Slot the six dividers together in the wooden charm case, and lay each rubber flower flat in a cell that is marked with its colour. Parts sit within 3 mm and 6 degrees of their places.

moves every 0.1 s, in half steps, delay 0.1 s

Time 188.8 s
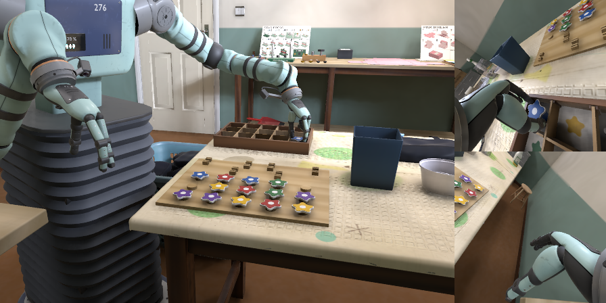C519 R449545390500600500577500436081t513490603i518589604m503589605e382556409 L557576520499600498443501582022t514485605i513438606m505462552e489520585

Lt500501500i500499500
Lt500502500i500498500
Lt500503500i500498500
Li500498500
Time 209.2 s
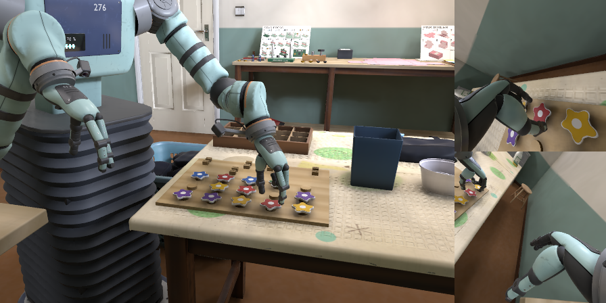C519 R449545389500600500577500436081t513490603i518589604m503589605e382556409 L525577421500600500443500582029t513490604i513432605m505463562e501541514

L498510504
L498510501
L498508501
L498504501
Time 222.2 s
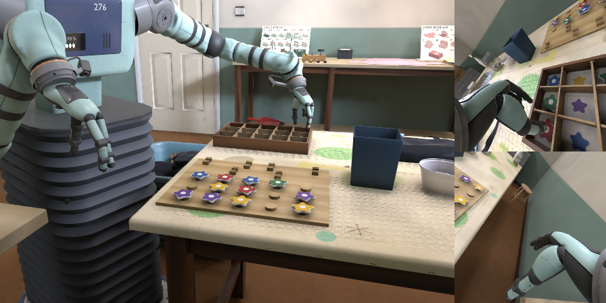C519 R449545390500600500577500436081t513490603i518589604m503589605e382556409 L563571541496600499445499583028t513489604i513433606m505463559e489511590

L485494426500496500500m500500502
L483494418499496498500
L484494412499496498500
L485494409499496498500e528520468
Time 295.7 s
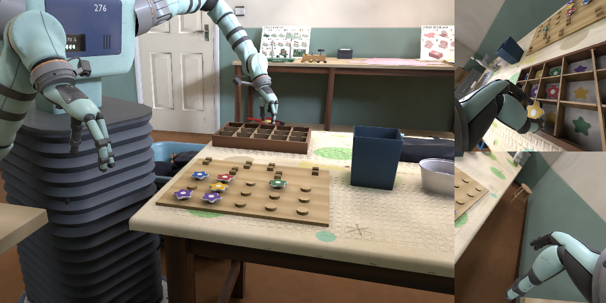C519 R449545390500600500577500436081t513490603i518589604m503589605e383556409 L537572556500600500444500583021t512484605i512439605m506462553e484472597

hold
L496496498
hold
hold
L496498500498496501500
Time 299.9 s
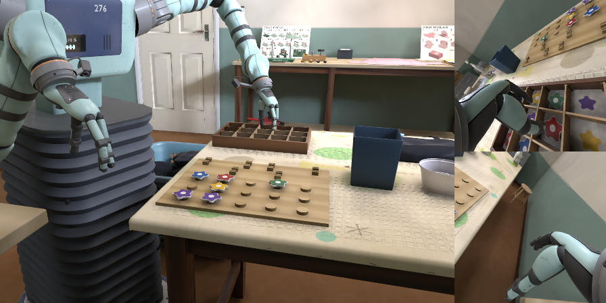C519 R449545390500600500577500436081t513490603i518589604m503589605e383556409 L535571533497600499448499585028t512489605i513433606m506463562e496469587

L497494467500504500500
L495494480499504498500
L496496481499504498500
L497496479500504500500
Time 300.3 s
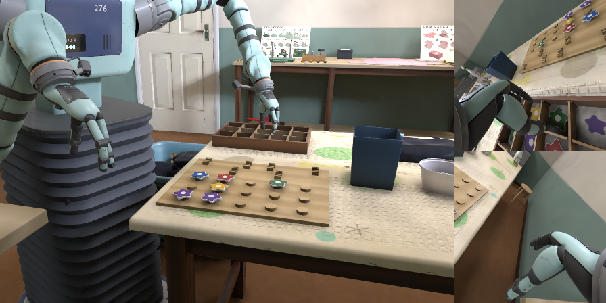C519 R449545390500600500577500436081t513490603i518589604m503589605e383556409 L535571527498600499451500587028t512489605i513433606m506463562e500469584

L497496479500504500500
L498496480
L498494480500504500500
L496494477500504500500
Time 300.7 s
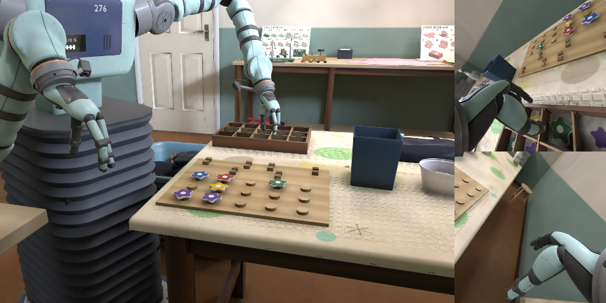C519 R449545390500600500577500436081t513490603i518589604m503589605e383556409 L535571522498600499453500588028t512489605i513433606m506463562e503469581

Re495496496 L495496471500504500500e517504486
L496498465500504500500
L492500461500508500500
L491504464503508501500
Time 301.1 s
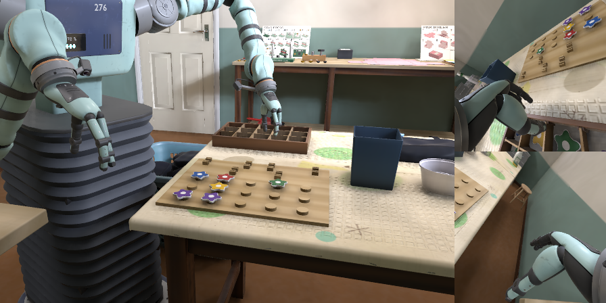C519 R449545390500600500577500436081t513490603i518589604m503589605e382556409 L534571515498600499456500590028t512489605i513433606m506463562e506470579

L493496460502506499500
L495496438500508500500
L495496420500512500500
L497494410499514498500
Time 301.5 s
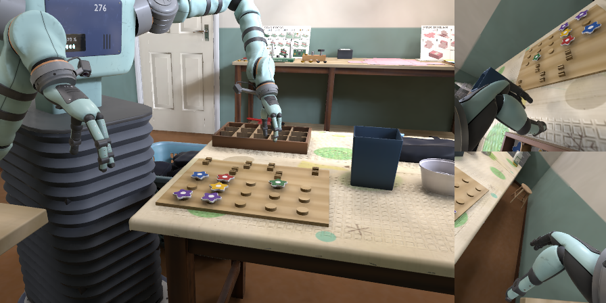C519 R449545390500600500577500436081t513490603i518589604m503589605e383556409 L534571502498600500462499593028t512489605i513433606m506463562e512474573

L497496410499514498500
L496498412499514498500e541522439
L493498412499514498500
L495496411501512497500
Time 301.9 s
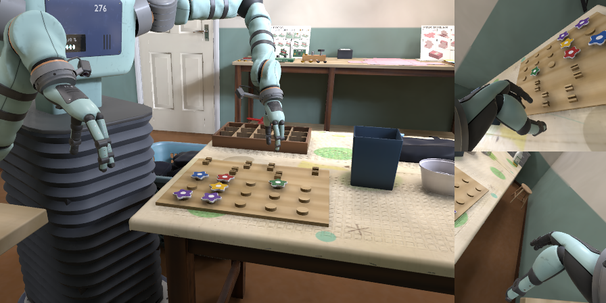C519 R449545390500600500577500436081t513490603i518589604m503589605e383556409 L533571482499600500473500596028t512489605i513433606m506463562e521480560

L495494411499512498500
L496496412499514498500
L497496414499514498500
L496500421499512498500
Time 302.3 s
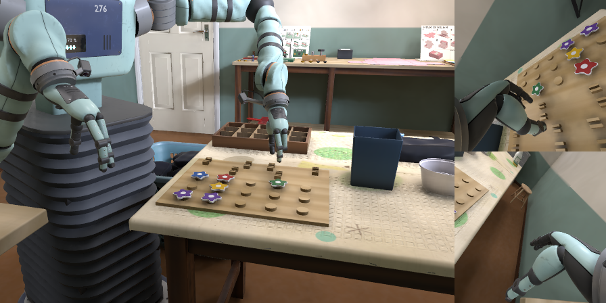C519 R449545390500600500577500436081t513490603i518589604m503589605e383556409 L533571463499600500483500598028t512489605i513433606m506463562e527483544

L495506431499510498500
L495510447499508498500
L498510464499506498500
L499506478
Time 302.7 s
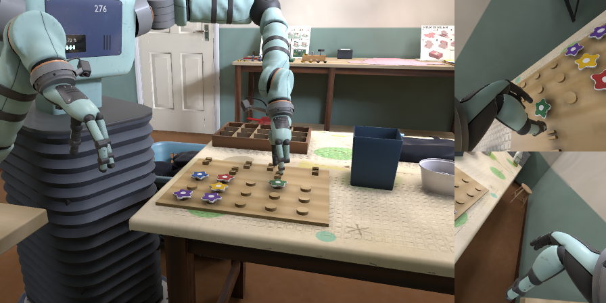C519 R449545389500600500577500436081t513490603i518589604m503589605e383556409 L532574450500600500489500599028t512489605i513433606m506463562e529485532

L499502489
L498500497500500500500
hold
hold
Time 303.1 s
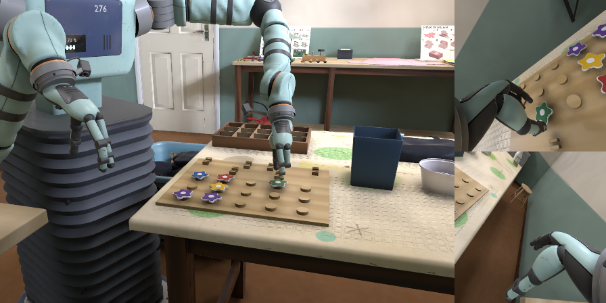C519 R449545389500600500577500436081t513490603i518589604m503589605e383556409 L533575449500600500490500599028t512489605i513433606m506463562e529486530

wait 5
L497498502
hold
L498496501
L498496501
Lt501501500i500499500
L497500499t501502500i500498500
L496506498500502500500
L494510497t500501500
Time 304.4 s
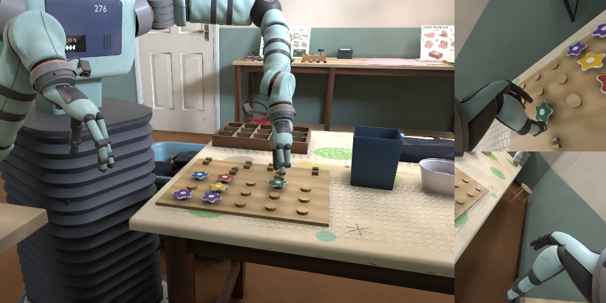C519 R449545389500600500577500436081t513490603i518589604m503589605e383556409 L533575449500600500490500599029t513490605i513432606m506463562e529486530

L495512496
L497514499
L497514499
L497512499
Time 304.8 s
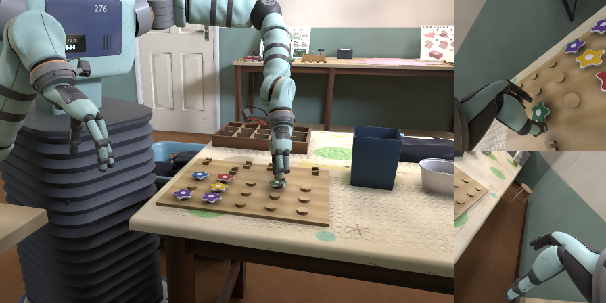C519 R449545389500600500577500436081t513490603i518589604m503589605e383556409 L532579448500600500490500600030t513490605i513432606m506463562e529489528

L497510499
L498504501
hold
hold
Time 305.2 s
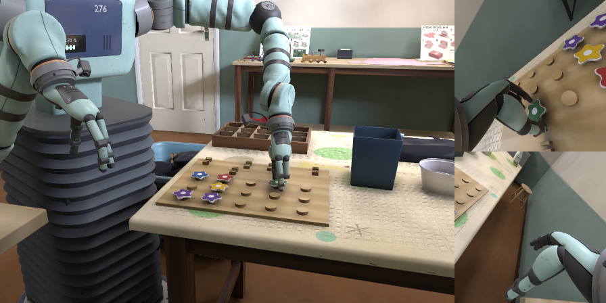C519 R449545389500600500577500436081t513490603i518589604m503589605e383556409 L532581448500600500490500600030t513490605i513432606m506463562e529491528

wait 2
Lt500496500i500504500
Lt500495500i500505500
Lt500495500i500505500
Lt500495500i500505500
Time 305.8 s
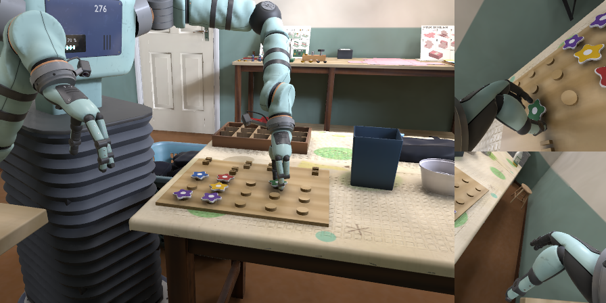C519 R449545389500600500577500436081t513490603i518589604m503589605e383556409 L532581448500600500490500600025t513487605i513435606m506463562e529491528

Lt500499500i500502500
Lt500496499i500505499m500500499
Lm500500497
Lt500494499i500506499
Lm500500497
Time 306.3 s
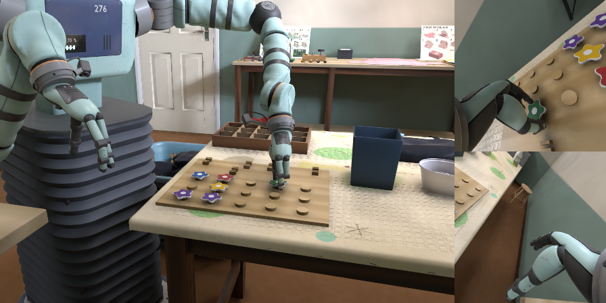C519 R449545389500600500577500436081t513490603i518589604m503589605e383556409 L532581448500600500490500600023t513486604i513437605m506463560e529491528

Lm500500497
Lt500494499
L497498499i501506499m500500498
Le495522512
Lt500494499m500500499e491546528
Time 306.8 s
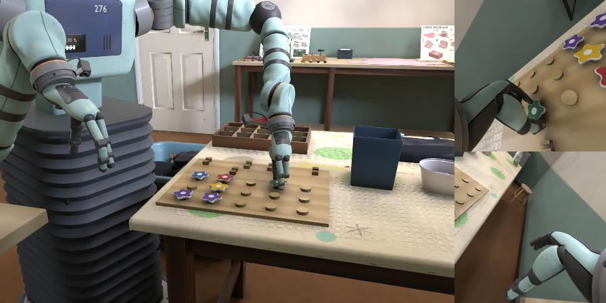C519 R449545389500600500577500436081t513490603i518589604m503589605e383556409 L532581448500600500491500600022t513486604i512438605m506463557e529493529

L497496502m500500499e488556535
Lt501493499e484562532
Li501507499e478566531
Lm500499499e474570527
